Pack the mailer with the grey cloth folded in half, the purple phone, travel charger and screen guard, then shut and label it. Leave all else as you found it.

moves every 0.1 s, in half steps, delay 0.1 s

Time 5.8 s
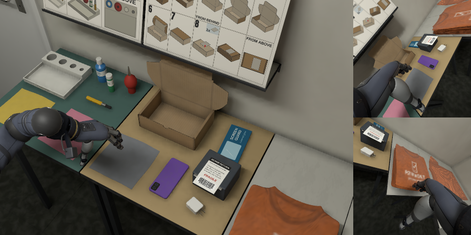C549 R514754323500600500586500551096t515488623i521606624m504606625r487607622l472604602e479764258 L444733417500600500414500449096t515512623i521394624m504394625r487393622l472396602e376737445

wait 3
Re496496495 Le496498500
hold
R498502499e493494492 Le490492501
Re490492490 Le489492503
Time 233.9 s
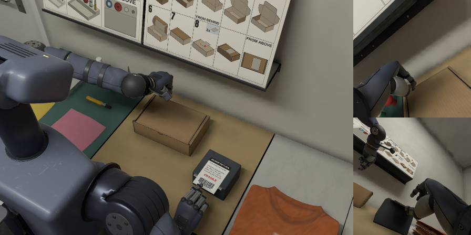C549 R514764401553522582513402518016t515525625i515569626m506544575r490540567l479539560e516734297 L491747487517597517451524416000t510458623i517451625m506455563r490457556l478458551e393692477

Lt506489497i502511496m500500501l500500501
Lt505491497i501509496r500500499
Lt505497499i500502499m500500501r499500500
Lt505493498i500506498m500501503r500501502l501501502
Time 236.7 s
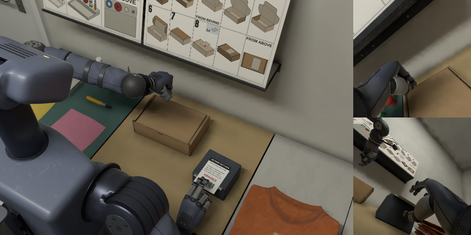C549 R517766406554521581512402517051t515514625i524580626m506579625r490540566l479539560e515737301 L491747487517597517451524416000t507455623i518454624m506457573r490459565l479461559e393692477

R507502508t500510500i500487500m500489500 Lr500500501
Rt500511500i500493500m500494500
Rt500501499m500498499
R500500500t501505499i500495499m500495499r500500499l500500498
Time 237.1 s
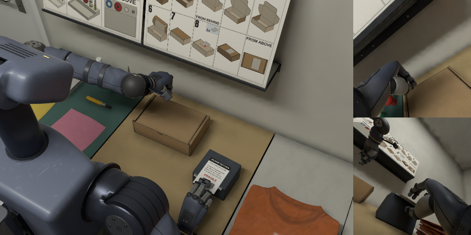C549 R519767408554521581512402517024t515526625i524566626m506565626r490540566l479539560e515738302 L491747487517597517451524416000t507455623i518454624m506457574r490459566l479461559e393692477

Rt500503500m500496500r499500500l500500499
Ri500494499m500496500
Rt500504500i500496500m500496500
Rt500505500i500497500m500495500l501500501
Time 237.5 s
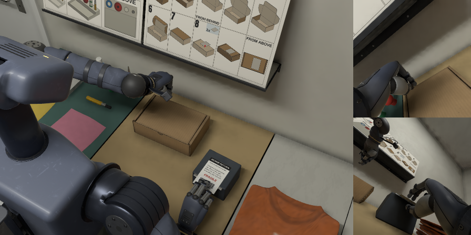C549 R519767408554521581512402517016t515530624i524560625m506561625r490540566l478539559e515738302 L491747487517597517451524416000t507455623i518454624m506457574r490459566l479461559e393692477

Rt500505500i500496500m500496500r501500500
Rt500505500i500496500m500495500
Rt500505500i500496500m500495500
Rt500505500i500496500m500501500
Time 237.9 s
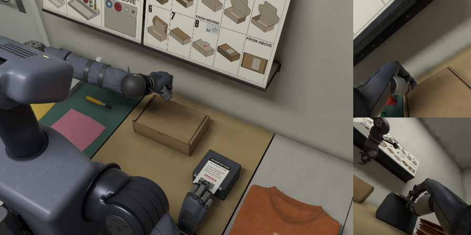C549 R519767408554521581512402517005t515535624i524556625m506556625r490540566l479539560e515738302 L491747487517597517451524416000t507455623i518454624m506457574r490459566l479461559e393692477

Rt500505500i500501500m500501500
Ri500499500m500499500
Rt500503499i499497499m500496499l500500499
Rt501507497i499494498m500494497r500500497l500500497
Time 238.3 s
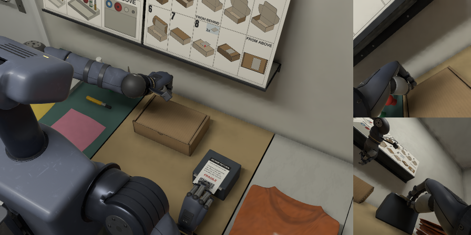C549 R519767408554521581512402517000t515541625i524555626m506555626r490540566l479539560e515738302 L491747487517597517451524416000t507455623i518454624m506457574r490459566l479461559e393692477

Rt501508496i498494498m499493497
R500500500t501510496i498494498r500500497l501500497
Rt501509497r500500497l501501498
Rl501501498
Rr500500497l500500498
